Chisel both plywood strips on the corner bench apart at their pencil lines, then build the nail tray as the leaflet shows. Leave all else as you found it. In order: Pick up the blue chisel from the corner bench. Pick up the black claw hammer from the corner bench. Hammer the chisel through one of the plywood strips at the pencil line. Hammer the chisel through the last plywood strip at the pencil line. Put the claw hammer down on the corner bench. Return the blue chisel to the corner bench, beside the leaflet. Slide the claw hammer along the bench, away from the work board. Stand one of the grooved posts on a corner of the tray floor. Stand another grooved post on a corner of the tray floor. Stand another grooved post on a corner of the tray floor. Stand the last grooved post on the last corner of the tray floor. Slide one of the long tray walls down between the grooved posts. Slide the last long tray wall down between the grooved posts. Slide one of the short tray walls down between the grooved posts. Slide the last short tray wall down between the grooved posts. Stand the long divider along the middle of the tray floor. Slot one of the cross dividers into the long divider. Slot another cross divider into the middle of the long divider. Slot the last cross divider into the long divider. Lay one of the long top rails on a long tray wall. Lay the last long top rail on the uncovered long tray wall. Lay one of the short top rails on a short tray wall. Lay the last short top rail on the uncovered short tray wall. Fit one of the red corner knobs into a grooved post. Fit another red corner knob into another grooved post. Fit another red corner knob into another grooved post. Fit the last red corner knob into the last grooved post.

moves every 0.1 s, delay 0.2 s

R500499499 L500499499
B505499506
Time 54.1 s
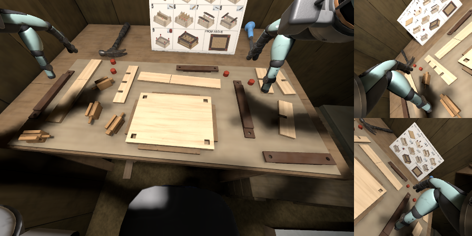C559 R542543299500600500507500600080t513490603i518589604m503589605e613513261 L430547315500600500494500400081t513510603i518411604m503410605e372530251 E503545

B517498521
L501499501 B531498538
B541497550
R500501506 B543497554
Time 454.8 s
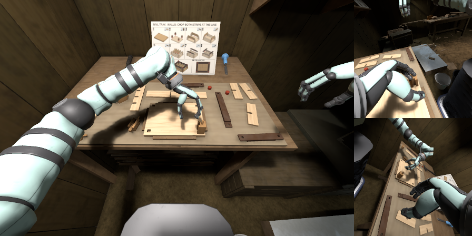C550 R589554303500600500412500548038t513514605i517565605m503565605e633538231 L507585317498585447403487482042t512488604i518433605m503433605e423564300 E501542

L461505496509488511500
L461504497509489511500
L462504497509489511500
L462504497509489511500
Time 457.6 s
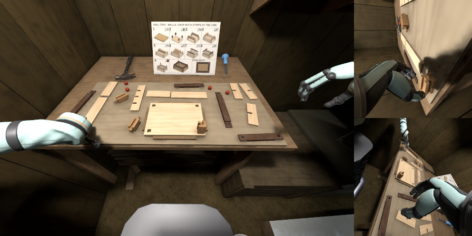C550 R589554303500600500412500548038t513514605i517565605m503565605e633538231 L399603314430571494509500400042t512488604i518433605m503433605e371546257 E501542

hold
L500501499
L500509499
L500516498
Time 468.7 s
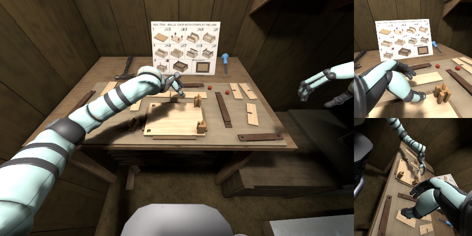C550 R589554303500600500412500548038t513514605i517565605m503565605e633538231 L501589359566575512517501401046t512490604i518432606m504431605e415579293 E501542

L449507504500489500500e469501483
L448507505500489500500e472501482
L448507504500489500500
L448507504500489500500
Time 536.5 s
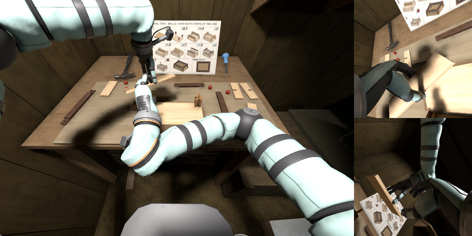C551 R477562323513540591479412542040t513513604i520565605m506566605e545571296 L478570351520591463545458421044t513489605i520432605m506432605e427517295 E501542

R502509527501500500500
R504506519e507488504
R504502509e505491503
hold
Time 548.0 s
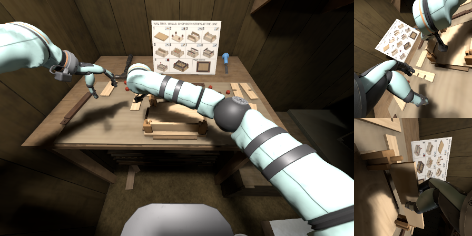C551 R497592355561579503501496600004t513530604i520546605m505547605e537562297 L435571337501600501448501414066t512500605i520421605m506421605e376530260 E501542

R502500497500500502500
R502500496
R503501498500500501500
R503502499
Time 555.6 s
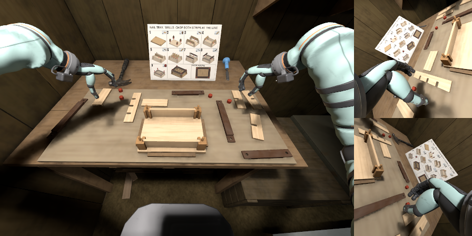C551 R565573335499600499452501587022t513522605i520556606m505557606e615571269 L435572337500600500448500414066t512500605i520421605m506421605e376530259 E501542

hold
hold
hold
hold
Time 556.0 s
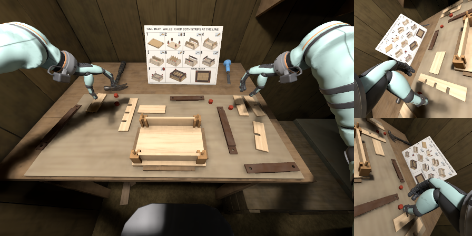C550 R565572335500600500452500587022t513522605i520556606m505557606e616571271 L435571337500600501448501414066t512500605i520421605m506421605e375530260 E501542

hold
hold
hold
hold
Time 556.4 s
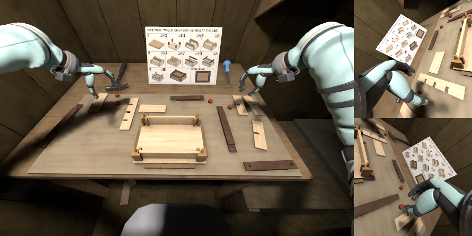C551 R565573335500600499452501587022t513522605i520556606m505557606e616571270 L435572337500600500448501414066t512500605i520421605m506421605e376531260 E501542

hold
hold
L499501501500497500500
L496502503500494500500
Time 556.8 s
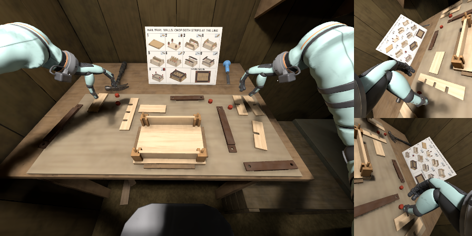C550 R565572335500600500452500587022t513522605i520556606m505557606e616571271 L435571337500600501448501414066t512500605i520421605m506421605e376531261 E501542

L493504504500490500500
L491507504500485500500
L489508505500483500500
L488508507500482500500
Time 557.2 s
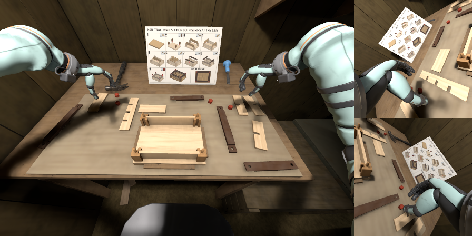C551 R565572335500600499452500587022t513522605i520556606m505557606e616571271 L432574339501600500462501407066t512500605i520421605m506421605e376531260 E501542

L488509507500482501500
L489509507500482501500
L489508507501481500500
L488508507501481500500
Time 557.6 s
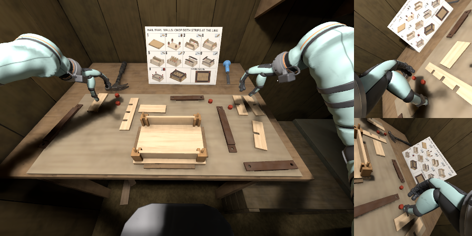C551 R565572335500600499452500587022t513522605i520556606m505557606e616571271 L427579343500600500489500401066t512500605i520421605m506421605e376532262 E501542

L488509507500482501500
L488509507500482501500
L488508507500481500500
L489508506500481500500
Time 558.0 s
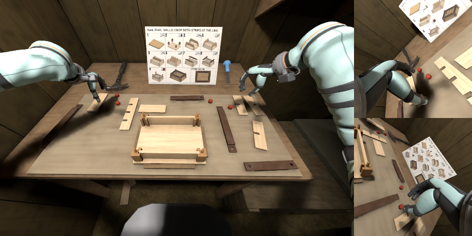C551 R565572335500600499452500587022t513522605i520556606m505557606e616571271 L421584347500600500521500402066t512500605i520421605m506421605e378533265 E501542

L489509506501482501500
L489509507501482501500
L488508507500482500500
L488508507500482500500
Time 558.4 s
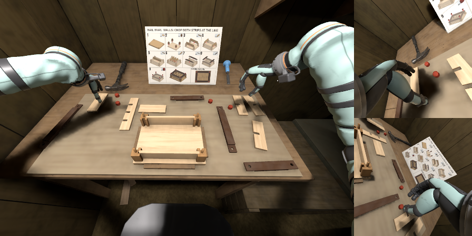C551 R565572335500600499452500587022t513522605i520556606m505557606e616571271 L416588350500600501545501411066t512500605i520421605m506421605e380535270 E501542

L488509507500482501500
L488509507500481501500
L489508507500481500500e512502515
L489508506500482500500e512501514
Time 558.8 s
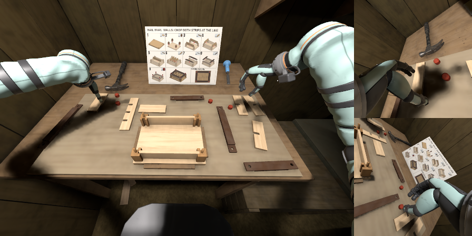C551 R565572335500600499452500587022t513522605i520556606m505557606e616571271 L411592354500600500568500427066t512500605i520421605m506421605e384536275 E501542

L488508506500482501500
L488509507500482501500
L488509507501482501500
L488508507501482500500
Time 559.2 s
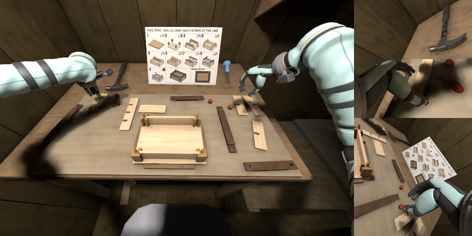C550 R565573335500600499452500587022t513522605i520556606m505557606e616571271 L406597357500600499586500448066t512500605i520421605m506421605e389538281 E501542

L488508507500482500500
L489509506500482501500
L490508506500482501500
L490507506500484501500
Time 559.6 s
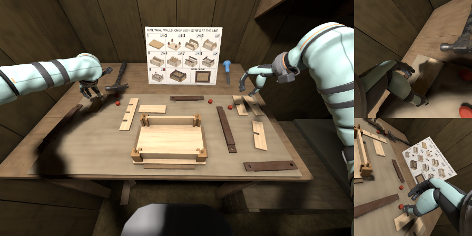C550 R565572335500600499452500587022t513522605i520556606m505557606e616571271 L400602361500600499597500478066t512500605i520421605m506421605e395541287 E501542

L492505504501488500500
L495502502501493500500
L498500500500497501500
hold
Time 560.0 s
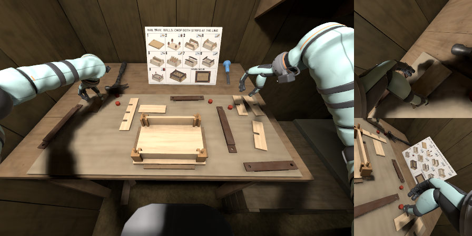C551 R565573335500600499452500587022t513522605i520556606m505557606e616571270 L397604363500600499600500493066t512500605i520421605m506421605e400544291 E501542

L500498498501500500500
L500498499
hold
hold
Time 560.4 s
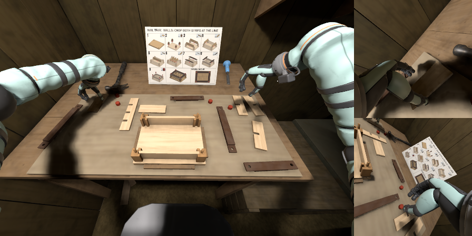C550 R565572335500600499452500587022t513522605i520556606m505557606e616571271 L397604364499600500600501494066t512500605i520421605m506421605e400544291 E501542

hold
hold
hold
L499498499
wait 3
L500508498
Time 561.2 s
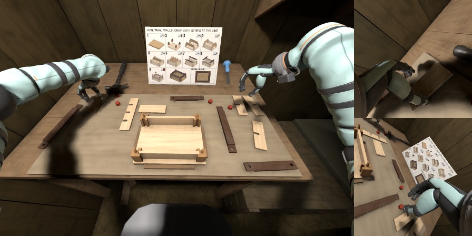C551 R565572335500600499452500587022t513522605i520556606m505557606e616571271 L396604364499600500600501494066t512500605i520421605m506421605e400544291 E501542

L500516497
L500516498
L501511499
L501505498
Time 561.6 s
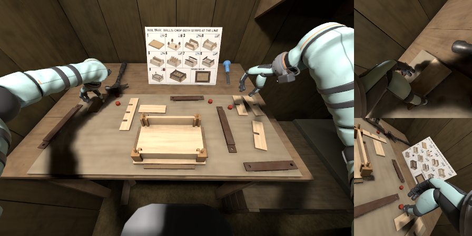C551 R565573335500600499452500587022t513522605i520556606m505557606e616571271 L396610363499600500600501494066t512500605i520421605m506421605e401547291 E501542

L500500498
hold
hold
Lt500498500i500503500m499503500
Lt500495500i500505500m500505500
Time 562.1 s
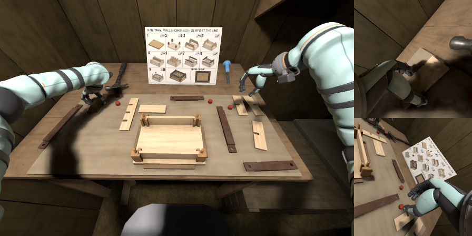C550 R565573335500600499452500587022t513522605i520556606m505557606e616571271 L396612363499600500600501494066t513500605i520422605m506421605e401548292 E501542

Li500505500
Lt500495500i500505500m500505500
Lt500496500i500505500m500505500
Lt500495500i500505500m500505500
Li500505500m500505500
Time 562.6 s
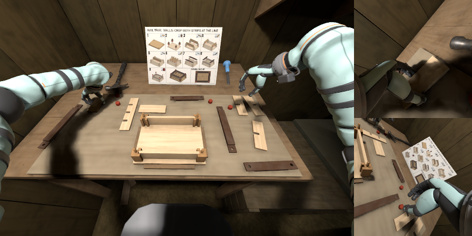C550 R565573335500600499452500587022t513522605i520556606m505557606e616571271 L396612363499600500600501494054t513494605i520429605m506427605e401548292 E501542

Lt500496500i500505500m500505500
Lt500496500i500505500m500505500
Lt500501500i500499500m500505500
Li500499500m500505500
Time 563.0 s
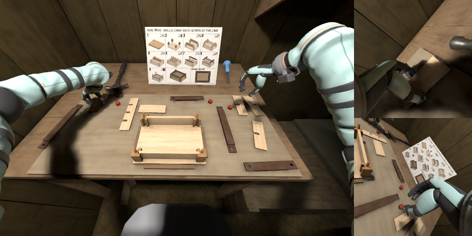C550 R565573335500600499452500587022t513522605i520556606m505557606e616571271 L396612363499600500600501494048t513493605i520433605m506432605e401548292 E501542

Lt500494500i499503500m500502500
Lt501483498i499509499m500506498
Lt502474496i499513498m499510497
Lt502474495m499511497
Lt502473495i499514498m499512497
hold
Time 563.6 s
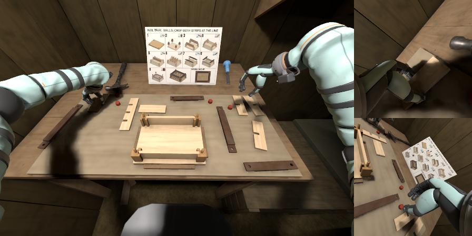C550 R565573335500600499452500587022t513522605i520556606m505557606e616571271 L396612363499600500600501494045t513491604i520434605m505434605e401548292 E501542

Lt502474495
Rt500498500i500502500m500502500 Lm500512497
Rt500493500i500508500m500507500 L500493499
Rt500491500i500509500m500509500 L501485498
L506475495499501497500
R499498498 L513469492499501494500
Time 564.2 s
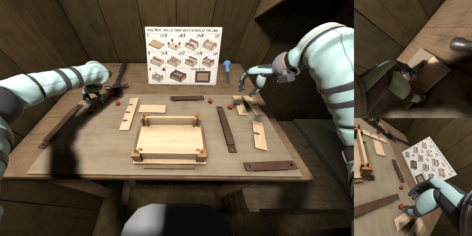C551 R565573335500600499452500587033t512517605i520562606m505562606e616571270 L397609363499600500600501494044t513491604i520434605m506434605e400546291 E501542

R493497498500498501500 L523471487498502490500
R485495498500495503500 L533476482497503485500
R472492499500491506500 L538480480497502483500
R461490499500488509500e479508519 L539482479496502482500
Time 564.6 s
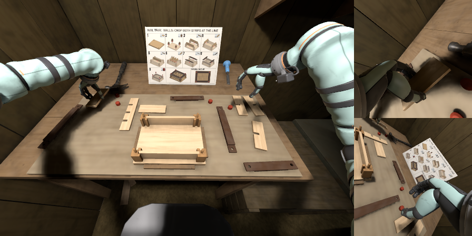C550 R561572335498600499448499586040t512513605i520566606m505566606e614571272 L407598358514599497599486491044t513491605i520434605m506434605e396539288 E501542

R454489499500486510500e474510522 L539482479496503482500
R451489498500485510500e471509522 L539482479497503482500
R451488498501485511500e469508521 L539482478497503481500
R451488498501485511500e467508519 L540481478496503481500
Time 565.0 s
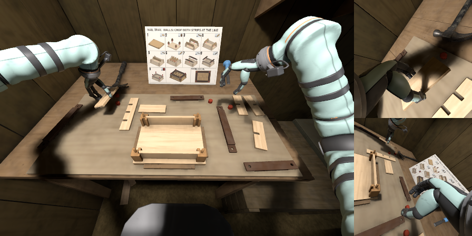C551 R542567335484599497433491573040t512513605i520566606m505566606e604573281 L425590349538592492591461488044t513491604i520434605m506434605e393534284 E501542

R451489498500484511500e464508519 L540482479496503482500
R452488498500484511500e462507517 L540482479496503482500
R452489499500485511500e460506515 L540483479496503482500
R451488499501485511500e458505514 L541482479497503481500
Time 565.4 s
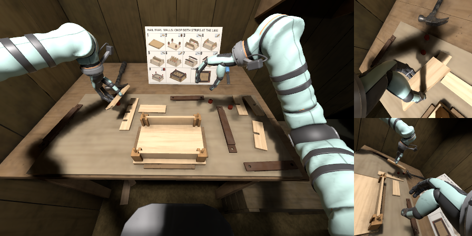C551 R517562335468594491418478553040t512513605i520566606m505566606e589576289 L445582339563576485575435487044t513491604i520434605m506434605e391532281 E501542

R451489498501485511500e457503512 L541483478497503481500
R451489498500486511500e457501509 L540483478497503482500
R455492498500487510500e459500506 L538483480497503483500
R461497497501489509500 L536486482497503484500
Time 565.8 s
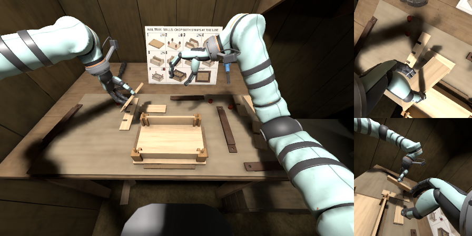C551 R497558335458589483413466536040t512513605i520566606m505566606e571576295 L461575330578559480558419487044t513491604i520434605m506434605e390532280 E501542

R473501497501493506500 L527489486497502487500
R485503497500497503500 L517492490498501492500
R495502497 L509495495499501496500
R500500498
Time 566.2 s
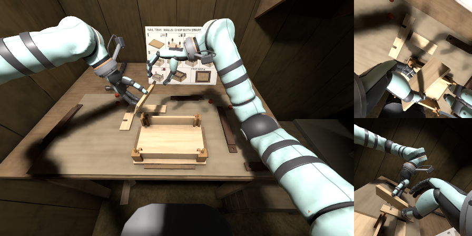C551 R484558334453585478413458525040t512513605i520566606m505566606e560577296 L472570324587543475542410489044t513491604i520434605m506434605e390534281 E501542

hold
hold
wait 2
R502498499 L502499498
hold
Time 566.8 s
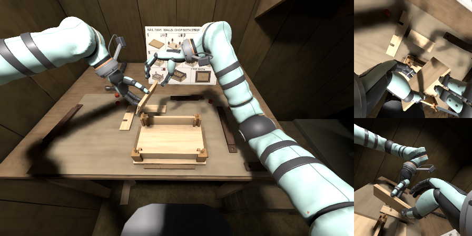C551 R484559334452585478413458525040t512513605i520566606m505566606e560578295 L473570324587542474541409489044t513491604i520434605m506434605e390534281 E501542

L502498499
hold
hold
hold
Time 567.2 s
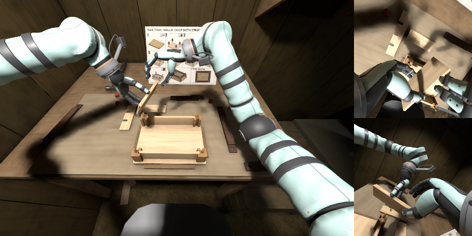C551 R484559334452585478413458525040t512513605i520566606m505566606e560578296 L473570324587542474541409489044t513491604i520434605m506434605e391534281 E501542

R498505496500501500500t500506500i500494500m500495500
R495513493500502500500
R491520492t500506500i500493500m500495500
R488522492t500505500i500493500m500494500
R490517494t500505500i500493500m500494500e499510495
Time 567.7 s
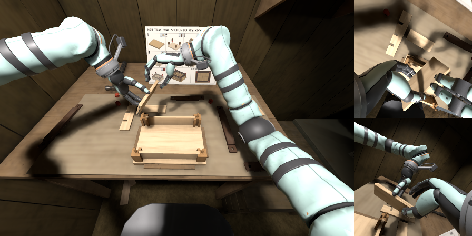C551 R482563332452585479413458527031t512518605i520561606m505562606e559582293 L473570324587542474541409489044t513491604i520434605m506434605e391534281 E501542

R494511495t500504500i500493500m500494500e503504498
R498504497t500505500i500493500m500494500e502501499
Rt500505500i500493500m500494500
Rt500505500i500493500m500494500
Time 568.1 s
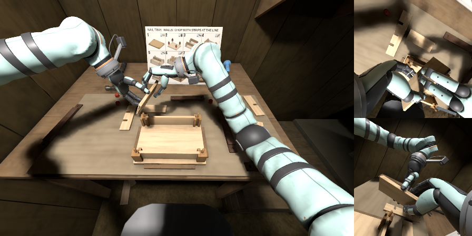C551 R478570330452585479413458527019t513523605i520553606m505555606e560585292 L474570324587542474541409489044t513491604i520434605m506434605e391534281 E501542

R501499499t500505500i500492499m500494500
Rt500505500i500498499m500494500
Rm500494500
Rt500500499m500494500
